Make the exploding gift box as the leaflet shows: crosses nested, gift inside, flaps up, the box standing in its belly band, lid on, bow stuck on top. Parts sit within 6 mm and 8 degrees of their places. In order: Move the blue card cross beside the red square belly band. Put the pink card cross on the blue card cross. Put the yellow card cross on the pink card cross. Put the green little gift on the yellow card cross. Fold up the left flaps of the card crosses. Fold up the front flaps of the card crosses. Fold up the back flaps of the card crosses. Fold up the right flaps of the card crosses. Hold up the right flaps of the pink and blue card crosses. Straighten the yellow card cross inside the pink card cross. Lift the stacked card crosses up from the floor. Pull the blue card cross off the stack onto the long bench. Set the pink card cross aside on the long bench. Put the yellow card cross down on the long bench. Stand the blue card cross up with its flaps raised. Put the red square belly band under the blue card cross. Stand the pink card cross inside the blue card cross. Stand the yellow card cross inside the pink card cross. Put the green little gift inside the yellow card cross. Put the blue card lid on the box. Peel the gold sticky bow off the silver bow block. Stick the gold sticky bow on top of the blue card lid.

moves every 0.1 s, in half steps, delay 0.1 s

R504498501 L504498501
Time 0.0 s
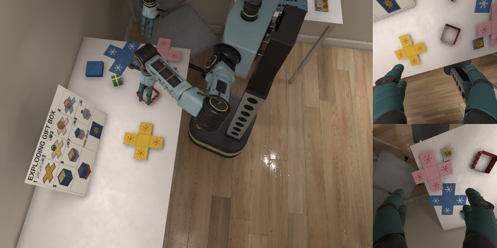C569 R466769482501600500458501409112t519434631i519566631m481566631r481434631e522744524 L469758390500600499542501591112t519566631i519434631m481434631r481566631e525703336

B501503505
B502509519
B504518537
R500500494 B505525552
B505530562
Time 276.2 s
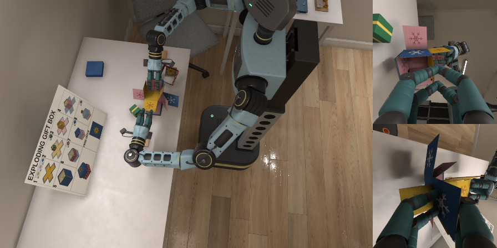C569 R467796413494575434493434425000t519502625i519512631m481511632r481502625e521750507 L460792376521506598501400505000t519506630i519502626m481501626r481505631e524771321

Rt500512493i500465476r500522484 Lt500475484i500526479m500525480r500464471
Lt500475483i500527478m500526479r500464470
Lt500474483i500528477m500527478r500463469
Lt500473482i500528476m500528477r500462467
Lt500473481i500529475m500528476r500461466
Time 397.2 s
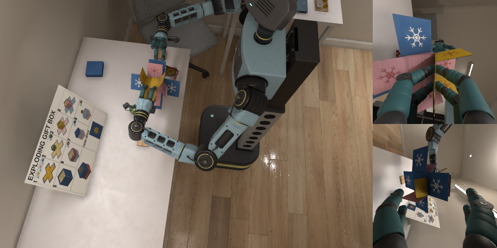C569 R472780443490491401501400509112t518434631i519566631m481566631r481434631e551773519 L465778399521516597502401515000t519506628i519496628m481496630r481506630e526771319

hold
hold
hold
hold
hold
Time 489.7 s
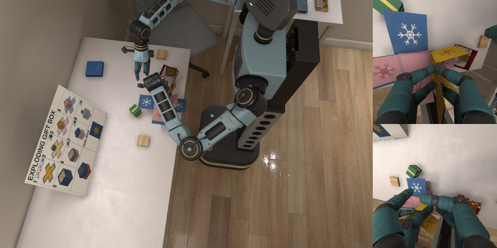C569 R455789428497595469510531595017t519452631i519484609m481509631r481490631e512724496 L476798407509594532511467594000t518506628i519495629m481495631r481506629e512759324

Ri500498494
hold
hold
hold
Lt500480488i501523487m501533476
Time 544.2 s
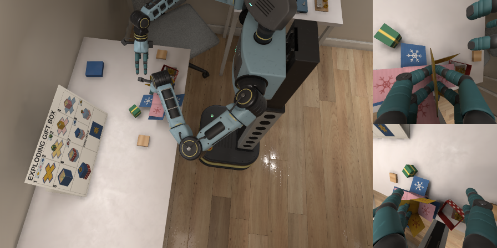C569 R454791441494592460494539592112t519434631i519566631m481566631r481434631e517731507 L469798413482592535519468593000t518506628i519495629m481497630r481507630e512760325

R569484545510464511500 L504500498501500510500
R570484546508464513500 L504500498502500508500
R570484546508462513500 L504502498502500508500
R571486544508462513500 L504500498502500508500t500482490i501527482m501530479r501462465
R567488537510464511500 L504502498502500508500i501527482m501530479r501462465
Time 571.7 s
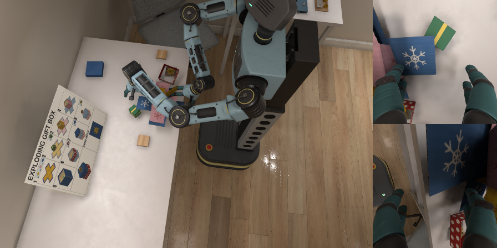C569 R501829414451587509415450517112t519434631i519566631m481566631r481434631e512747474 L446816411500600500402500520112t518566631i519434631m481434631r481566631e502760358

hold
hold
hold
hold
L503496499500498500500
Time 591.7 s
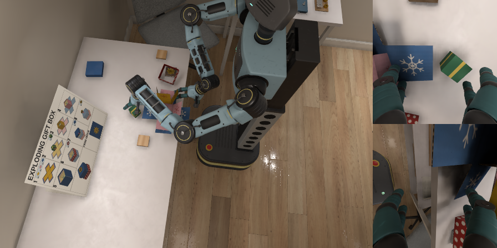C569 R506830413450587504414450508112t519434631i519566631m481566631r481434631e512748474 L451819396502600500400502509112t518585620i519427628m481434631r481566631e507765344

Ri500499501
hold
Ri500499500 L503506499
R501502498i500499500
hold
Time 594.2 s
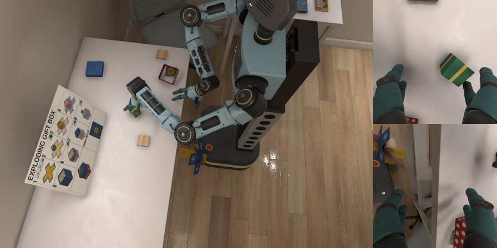C569 R506831412451587504414450508112t519434631i519566631m481566631r481434631e512748473 L451822395500600500400500510112t518585620i519434631m481434631r481566631e507766343

L502500501
R503500499 L502500501
hold
L503500499
R500500500
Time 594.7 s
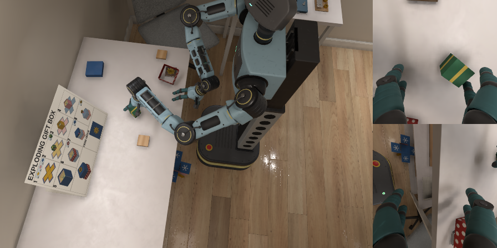C569 R506831411451587504414450508112t519434631i519566631m481566631r481434631e512748473 L451822395500600500400500510112t518585620i519434631m481434631r481566631e507766343

Re498494496 L503500499
hold
R502500501 L500500500
hold
R502500501 L502500501
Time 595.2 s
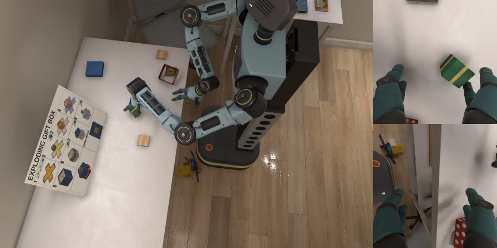C569 R506831411451587504414450508112t519434631i519566631m481566631r481434631e512747473 L451822394500600500400500510112t518585620i519434631m481434631r481566631e508766342

L504502501
R501500498
hold
hold
L502500501
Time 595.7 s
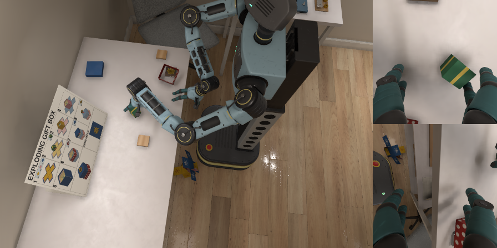C569 R506831411451587504414450508112t519434631i519566631m481566631r481434631e512748472 L451823394500600500400500510112t518585620i519434631m481434631r481566631e508766342

hold
L502500501
R503500499 L503500499
hold
L503500499
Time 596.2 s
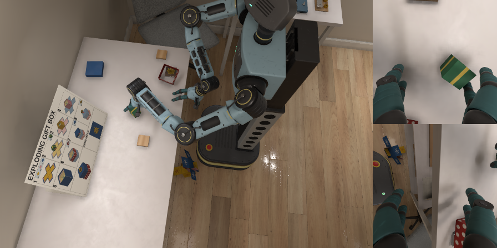C569 R506831411451587504414450508112t519434631i519566631m481566631r481434631e512748472 L451823394500600500400500510112t518585620i519434631m481434631r481566631e508766342

hold
L502500501
R502500501 L502500501
L502500501
L500500500
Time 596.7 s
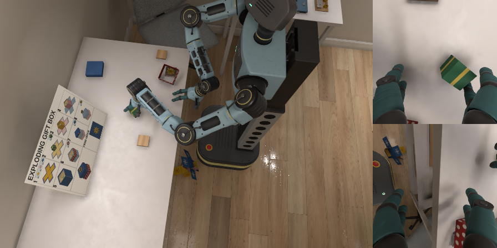C569 R506831411451587504414450508112t519434631i519566631m481566631r481434631e512748472 L451823394500600500400500510112t518585620i519434631m481434631r481566631e508766342

hold
hold
R500498500
R501498498
L504500501
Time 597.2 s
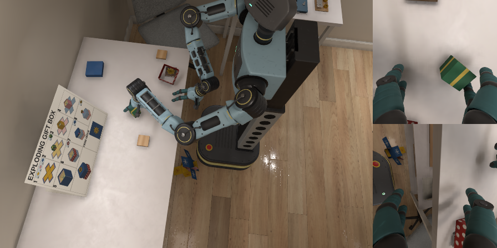C569 R506831411451587504414450508112t519434631i519566631m481566631r481434631e512748472 L451824394500600500400500510112t518585620i519434631m481434631r481566631e508766342

R503500499
R503500499 L503502499
hold
hold
hold
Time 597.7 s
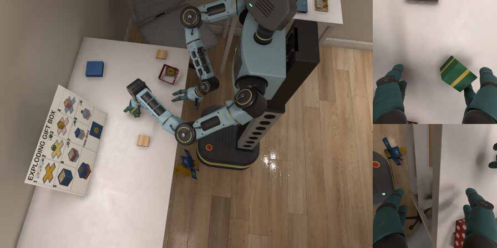C569 R506831410451587504414450508112t519434631i519566631m481566631r481434631e512748472 L451824394500600500400500510112t518585620i519434631m481434631r481566631e508766342

hold
hold
hold
hold
hold
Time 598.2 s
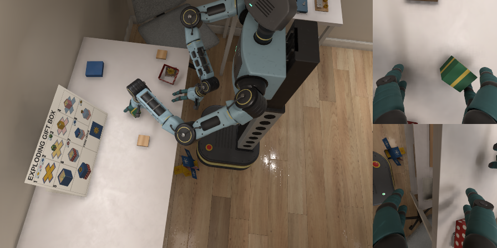C569 R506831410451587504414450508112t519434631i519566631m481566631r481434631e512748472 L451824394500600500400500510112t518585620i519434631m481434631r481566631e508766342

hold
hold
hold
hold
hold
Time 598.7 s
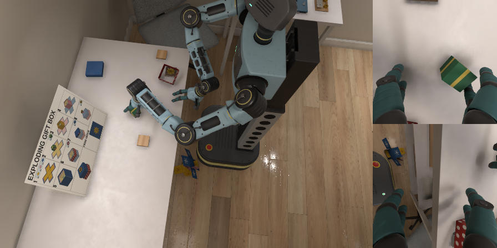C569 R506831410451587504414450508112t519434631i519566631m481566631r481434631e512748472 L451824394500600500400500510112t518585620i519434631m481434631r481566631e508766342

hold
hold
hold
hold
hold
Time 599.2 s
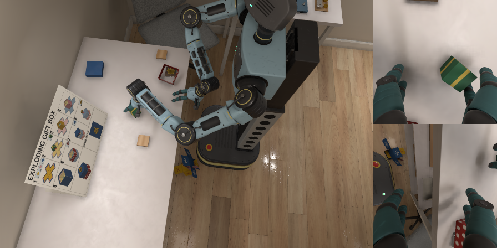C569 R506831410451587504414450508112t519434631i519566631m481566631r481434631e512748472 L451824394500600500400500510112t518585620i519434631m481434631r481566631e508766342

hold
hold
hold
hold
hold
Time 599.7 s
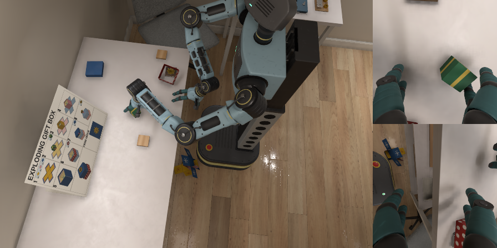C569 R506831410451587504414450508112t519434631i519566631m481566631r481434631e512748472 L451824394500600500400500510112t518585620i519434631m481434631r481566631e508766342

hold
hold
hold
hold
hold
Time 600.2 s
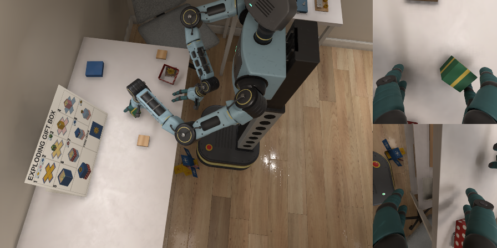C569 R506831410451587504414450508112t519434631i519566631m481566631r481434631e512748472 L451824394500600500400500510112t518585620i519434631m481434631r481566631e508766342

hold
hold
hold
hold
hold
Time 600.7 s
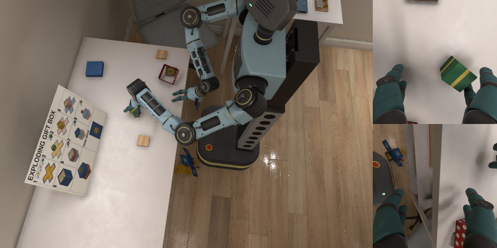C569 R506831410451587504414450508112t519434631i519566631m481566631r481434631e512748472 L451824394500600500400500510112t518585620i519434631m481434631r481566631e508766342

hold
hold
hold
hold
hold
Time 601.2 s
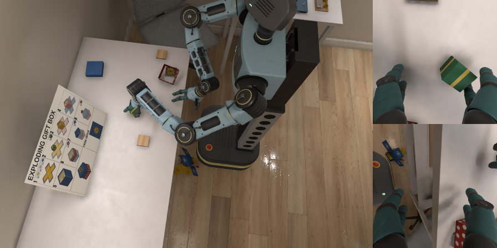C569 R506831410451587504414450508112t519434631i519566631m481566631r481434631e512748472 L451824394500600500400500510112t518585620i519434631m481434631r481566631e508766342

hold
hold
hold
hold
hold
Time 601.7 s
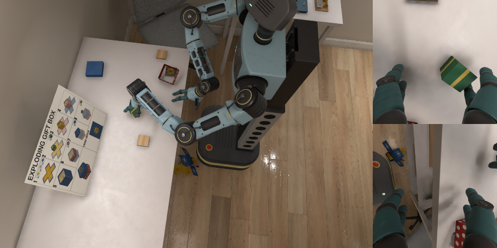C569 R506831410451587504414450508112t519434631i519566631m481566631r481434631e512748472 L451824394500600500400500510112t518585620i519434631m481434631r481566631e508766342

hold
hold
hold
hold
hold
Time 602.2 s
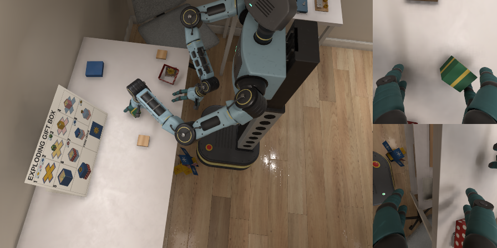C569 R506831410451587504414450508112t519434631i519566631m481566631r481434631e512748472 L451824394500600500400500510112t518585620i519434631m481434631r481566631e508766342

hold
hold
hold
hold
hold
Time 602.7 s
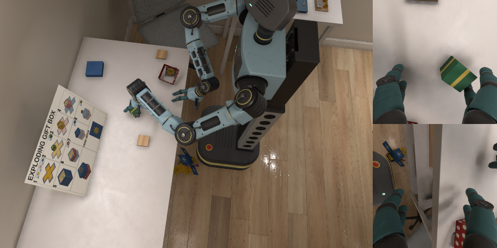C569 R506831410451587504414450508112t519434631i519566631m481566631r481434631e512748472 L451824394500600500400500510112t518585620i519434631m481434631r481566631e508766342

hold
hold
hold
hold
hold
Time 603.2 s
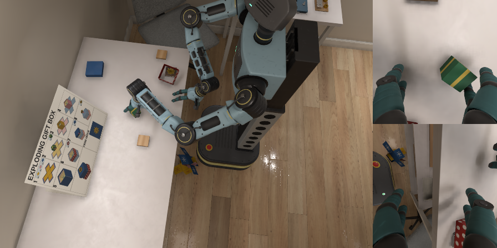C569 R506831410451587504414450508112t519434631i519566631m481566631r481434631e512748472 L451824394500600500400500510112t518585620i519434631m481434631r481566631e508766342

hold
hold
hold
hold
hold
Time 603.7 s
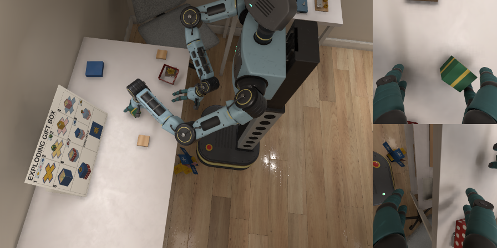C569 R506831410451587504414450508112t519434631i519566631m481566631r481434631e512748472 L451824394500600500400500510112t518585620i519434631m481434631r481566631e508766342

hold
hold
hold
hold
hold
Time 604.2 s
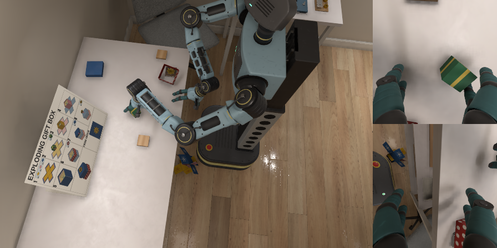C569 R506831410451587504414450508112t519434631i519566631m481566631r481434631e512748472 L451824394500600500400500510112t518585620i519434631m481434631r481566631e508766342

hold
hold
hold
hold
hold
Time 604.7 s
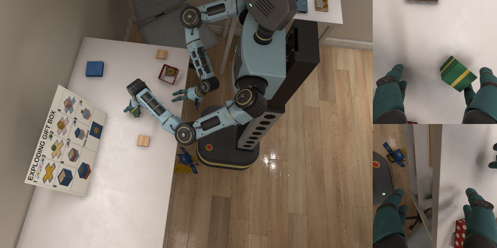C569 R506831410451587504414450508112t519434631i519566631m481566631r481434631e512748472 L451824394500600500400500510112t518585620i519434631m481434631r481566631e508766342

hold
hold
hold
hold
hold
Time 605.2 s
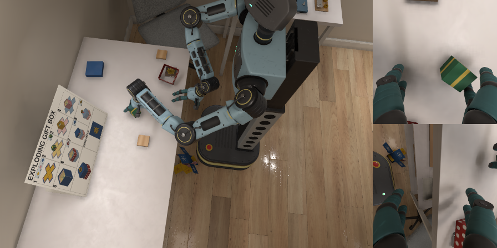C569 R506831410451587504414450508112t519434631i519566631m481566631r481434631e512748472 L451824394500600500400500510112t518585620i519434631m481434631r481566631e508766342

hold
hold
hold
hold
hold
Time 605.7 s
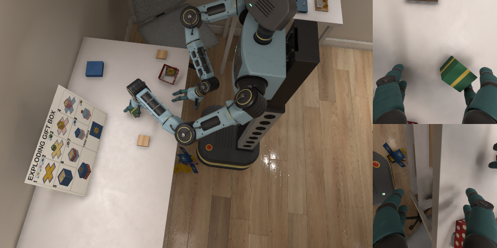C569 R506831410451587504414450508112t519434631i519566631m481566631r481434631e512748472 L451824394500600500400500510112t518585620i519434631m481434631r481566631e508766342

hold
hold
hold
hold
hold
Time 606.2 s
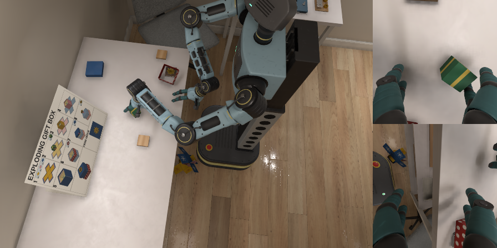C569 R506831410451587504414450508112t519434631i519566631m481566631r481434631e512748472 L451824394500600500400500510112t518585620i519434631m481434631r481566631e508766342

hold
hold
hold
hold
hold
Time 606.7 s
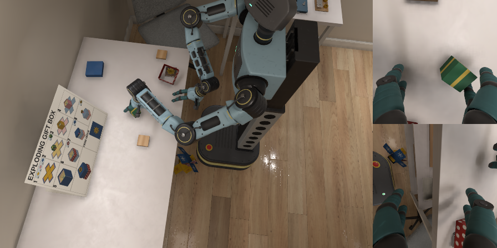C569 R506831410451587504414450508112t519434631i519566631m481566631r481434631e512748472 L451824394500600500400500510112t518585620i519434631m481434631r481566631e508766342

hold
hold
hold
hold
hold
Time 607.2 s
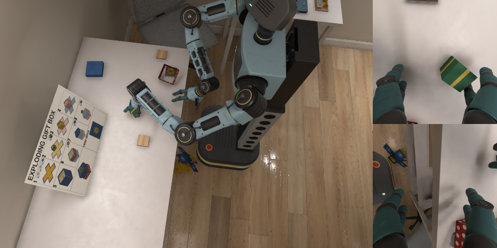C569 R506831410451587504414450508112t519434631i519566631m481566631r481434631e512748472 L451824394500600500400500510112t518585620i519434631m481434631r481566631e508766342

hold
hold
hold
hold
hold
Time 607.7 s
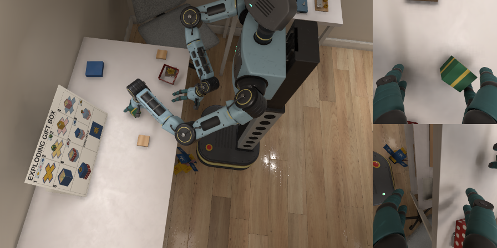C569 R506831410451587504414450508112t519434631i519566631m481566631r481434631e512748472 L451824394500600500400500510112t518585620i519434631m481434631r481566631e508766342

hold
hold
hold
hold
hold
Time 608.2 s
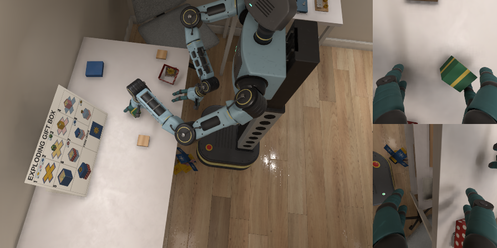C569 R506831410451587504414450508112t519434631i519566631m481566631r481434631e512748472 L451824394500600500400500510112t518585620i519434631m481434631r481566631e508766342

hold
hold
hold
hold
hold
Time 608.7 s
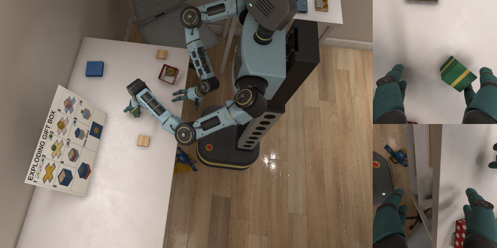C569 R506831410451587504414450508112t519434631i519566631m481566631r481434631e512748472 L451824394500600500400500510112t518585620i519434631m481434631r481566631e508766342

hold
hold
hold
hold
hold
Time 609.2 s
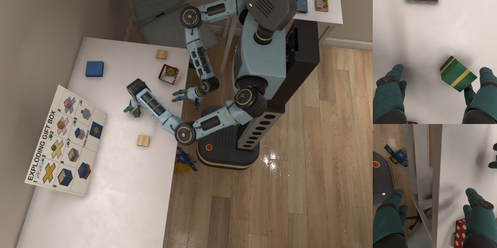C569 R506831410451587504414450508112t519434631i519566631m481566631r481434631e512748472 L451824394500600500400500510112t518585620i519434631m481434631r481566631e508766342

hold
hold
hold
hold
hold
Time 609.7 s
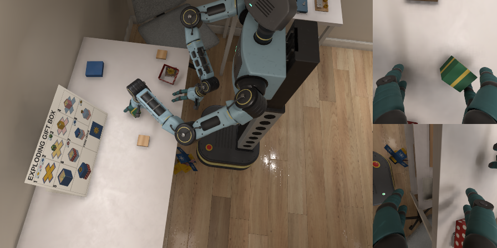C569 R506831410451587504414450508112t519434631i519566631m481566631r481434631e512748472 L451824394500600500400500510112t518585620i519434631m481434631r481566631e508766342

hold
hold
hold
hold
hold
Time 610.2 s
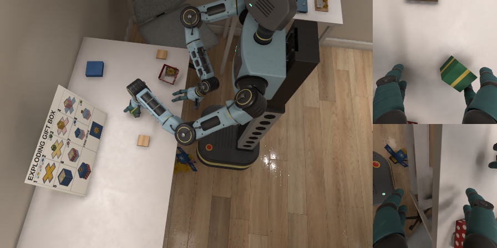C569 R506831410451587504414450508112t519434631i519566631m481566631r481434631e512748472 L451824394500600500400500510112t518585620i519434631m481434631r481566631e508766342

hold
hold
hold
hold
hold
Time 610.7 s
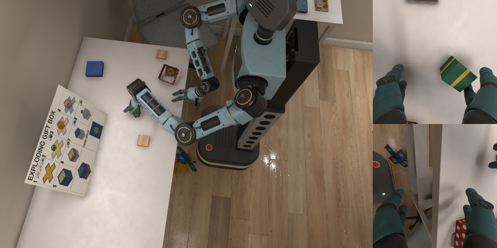C569 R506831410451587504414450508112t519434631i519566631m481566631r481434631e512748472 L451824394500600500400500510112t518585620i519434631m481434631r481566631e508766342

hold
hold
hold
hold
hold
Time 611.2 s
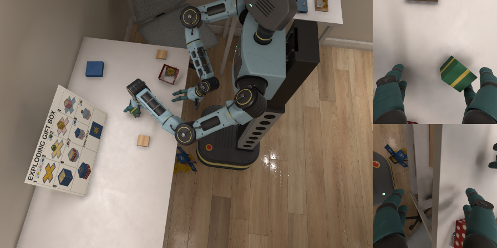C569 R506831410451587504414450508112t519434631i519566631m481566631r481434631e512748472 L451824394500600500400500510112t518585620i519434631m481434631r481566631e508766342

hold
hold
hold
hold
hold
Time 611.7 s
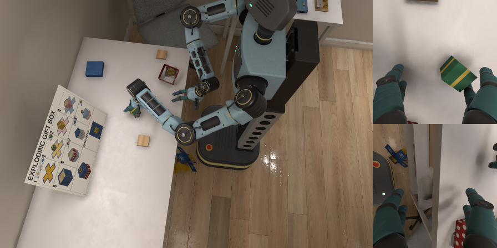C569 R506831410451587504414450508112t519434631i519566631m481566631r481434631e512748472 L451824394500600500400500510112t518585620i519434631m481434631r481566631e508766342

hold
R504486501t500505500i500495500m500495500r500505500 L502482501t500488507i500505500m500505500r500495500
R506472502t500513500i500488500m500488500r500512500 L502462501t500469511i500512500m500512500r500488500
R509452501t500512500m500488500 L502434501m500512500
R511438502t500512500i500490500m500489500r500511500 L502414501t500479504i500511499m500511499r500490499
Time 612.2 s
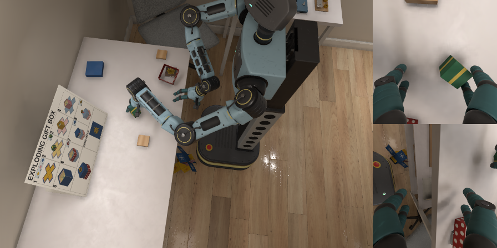C569 R506829410451587504413450508100t519443631i519559632m481559632r481441632e512747472 L451821394500600500400500510108t518566629i519441632m481441631r481559632e508766342

R512428503t500512500i500490500m500489500r500510500e491462511 L502402501t500486501i500511500m500511500r500490500
R512426508t500506500i500489500m500489500r500511500 L506402499500502500500t500488500i500511500m500511500r500489500
R511430519498506499500t500505500m500496500r500503500 L514416485502510501500t500493501i500509501m500510501r500490501
R510438533495512497500t500503500i500497500m500496500r500503500 L524434470507520504500t500482499i500527498m500528498r500472498
R508444546492518495500t500501500m500499500r500500499 L531448456510530507500t500497500i500504500m500504500r500496500
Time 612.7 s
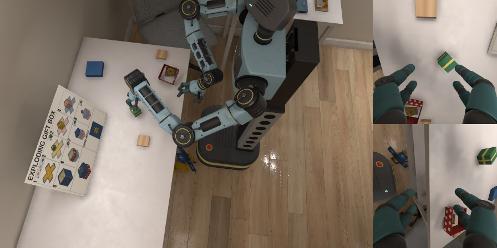C569 R508815412451587504413451509074t519455631i519545632m481546631r481454632e510740475 L452803393499600501401499512072t518544632i519456632m481457632r481543632e505761339

R507450555490522493500t500507500i500490500m500488500r500512500 L535458446512534508500t500487498i500519497m500518497r500481497
R506454564489522491500t500501500i500498500m500498500r500503500e509474578 L538464441512538508500t500507500i500490500m500488500r500511500
R504456567489524491500t500507500i500491500m500491500r500509500 L539466440513538509500m500489500e546494423
R503456569489524491500t500498500i500503500m500503500r500497500 L539466437514538507500r500513500
R504454567490524493500 L538466439514538507500
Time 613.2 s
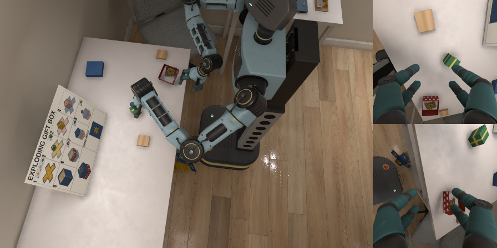C569 R509805423457590504413457526062t519461631i519539632m481539632r481461632e511735489 L458794382494599511407491535064t518541631i519461631m481461631r481539632e512759323

R505452565491524492500t500496500 L539470437513538509500
R503452564489524491500i500502499m500503499 L542474439511538512500
R504456567488522492500e541474587 L546480437509536515500
R506460568484520495500 L547482435507534519500
R505468561485518497500 L549486436506534520500
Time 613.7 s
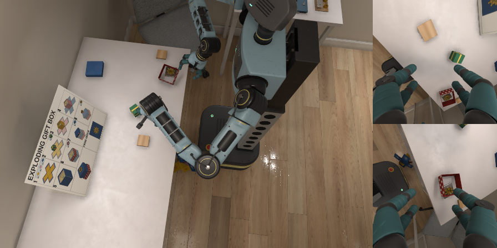C569 R510795436463593502416465543069t519457631i519543631m481543631r481457632e517731507 L466789369490597521420479557069t518543631i519458631m481457631r481543631e524754307

R504480541 L548486441506532520500
L536490459505524515500
hold
hold
hold
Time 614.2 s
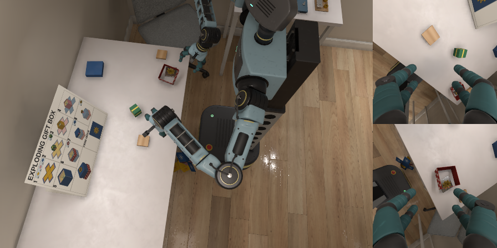C569 R511792443463593500419468550069t519457631i519543631m481543631r481457632e524729518 L473786360483595527434469568069t518543631i519458631m481457631r481543631e540741294

L502500501
hold
hold
hold
hold
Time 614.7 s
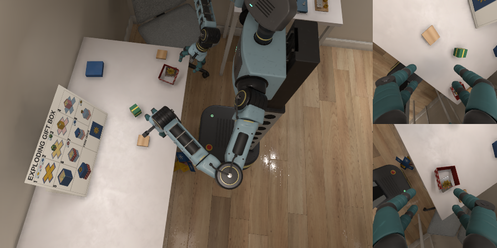C569 R510792443463593500419468550069t519457631i519543631m481543631r481457632e524729518 L473787360483595527434469569069t518543631i519458631m481457631r481543631e540741294

hold
hold
hold
E513497
E540492
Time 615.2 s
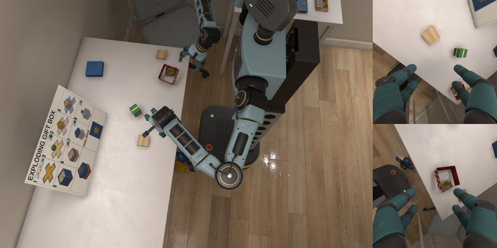C569 R510792443463593500419468550069t519457631i519543631m481543631r481457632e524729518 L473787360483595527434469569069t518543631i519458631m481457631r481543631e540741294

E575485
E606479
E624475
E625475
E609478
